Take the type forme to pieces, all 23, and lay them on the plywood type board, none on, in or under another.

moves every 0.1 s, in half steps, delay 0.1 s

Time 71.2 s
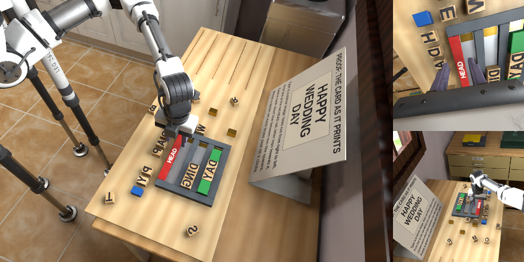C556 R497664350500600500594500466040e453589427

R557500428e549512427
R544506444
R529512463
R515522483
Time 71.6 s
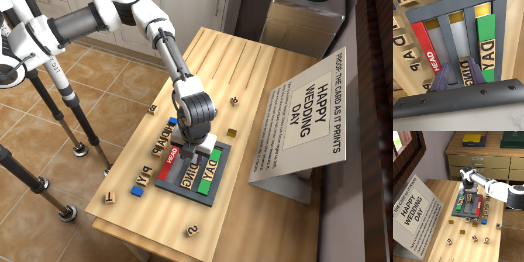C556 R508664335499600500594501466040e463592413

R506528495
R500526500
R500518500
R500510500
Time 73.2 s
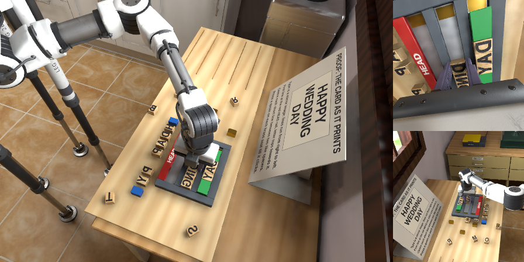C556 R510670333500600500594500466029e465596410

R500476503
R494466505
R484462505e491472508
R461470509
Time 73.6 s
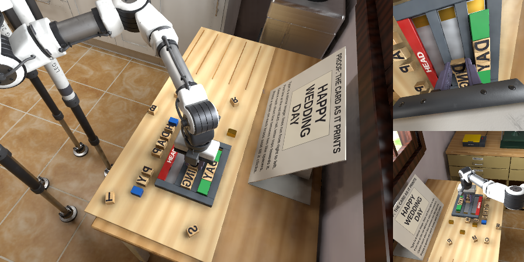C556 R509666334500600500594500466029e464594411

R436482510
R420494513
R418496513e474480534
R415500512
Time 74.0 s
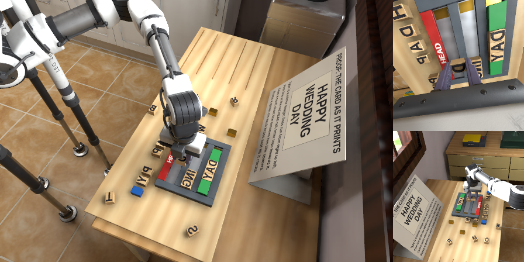C556 R497662336500600500594499466029e459588419

R416502511
R426510511
R441518509
R465516505
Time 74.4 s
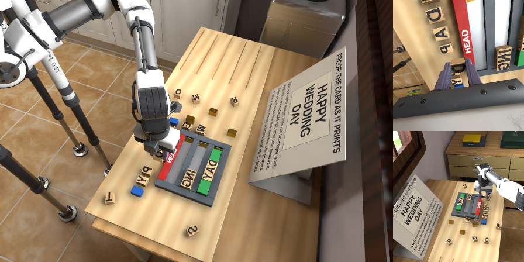C556 R481663338500600500594500466029e455587424

R486508501
hold
hold
hold
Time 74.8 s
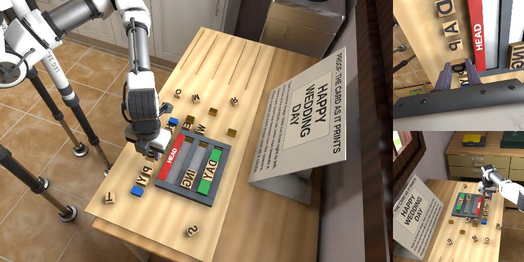C556 R478665339500600500594500466029e454587424

R500526500e505506496
R500550500e509518495
R500550500
R502530499500500500515
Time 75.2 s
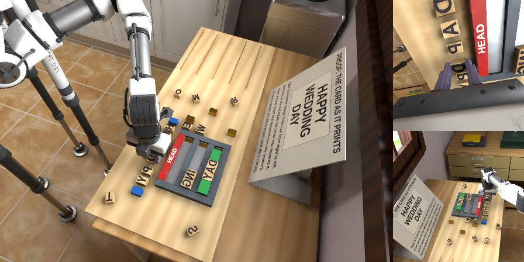C556 R478672339500600500594500466029e456590424

R500512500500500500511
hold
R500500500
hold
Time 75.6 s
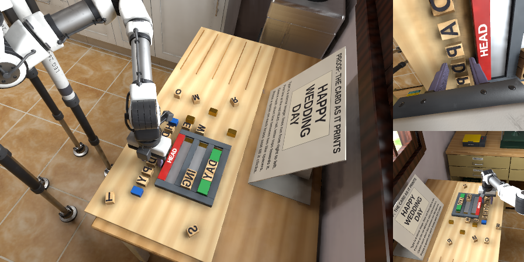C556 R478673339500600500594500466040e456591423

hold
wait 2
R500482500
R504466499
R522456495
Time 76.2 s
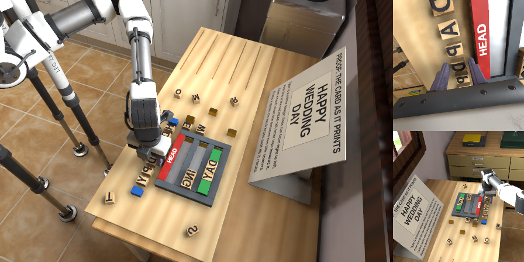C556 R478670339500600500594500466040e456589424

R544460490
R572472481e521492465
R594484473
R607494470
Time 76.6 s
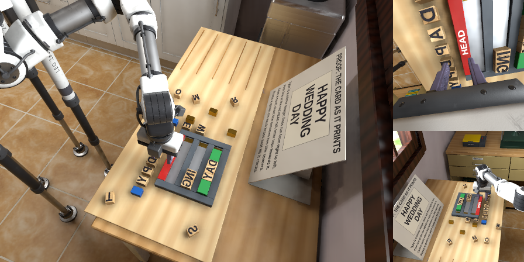C556 R488664336499600500594501466040e457588421

R604500473500500497500
R580506479e528514455
R554512484
R528522493
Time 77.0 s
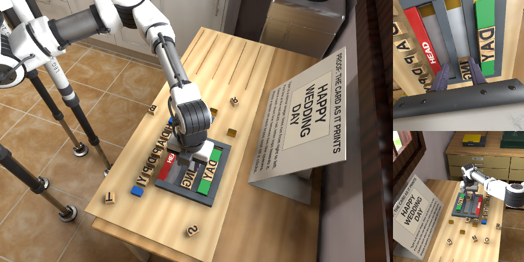C556 R507664331500600500594500466040e464591411

R510530497
R500528500
R497518500
R500508500
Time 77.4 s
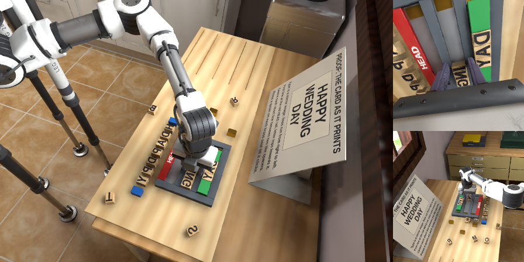C556 R509669330500600500594500466040e466594408

R500504500
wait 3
R500500500500500500482
hold
hold
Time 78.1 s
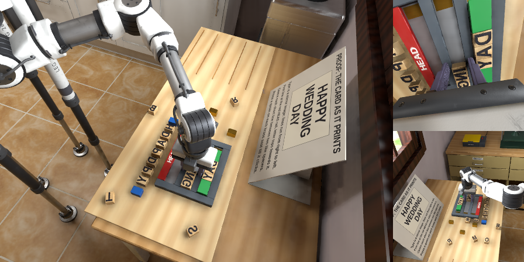C556 R509670330501600500594499466040e466595409

hold
hold
hold
R500494500
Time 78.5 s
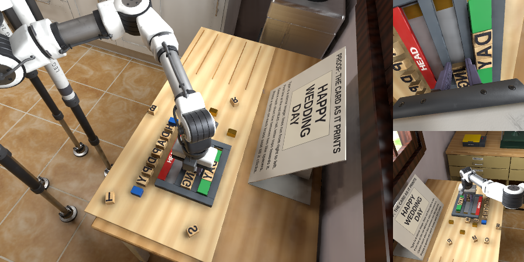C556 R509670330501600500594499466029e466595409

R501482502
R497470503500500500490
R492462506e491474508
R476466496
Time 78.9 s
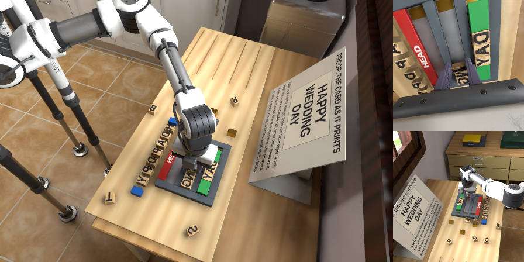C556 R508666330501600500594499466029e465594409

R457476476
R439488457
R434496450e506488479
R431498450e507486477
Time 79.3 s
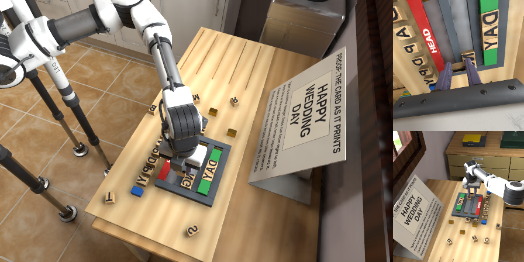C556 R499662325501600500594499466029e465590409

R430500448e509488472
R435506452e510494471
R446516459e511502473
R463518473e509506480
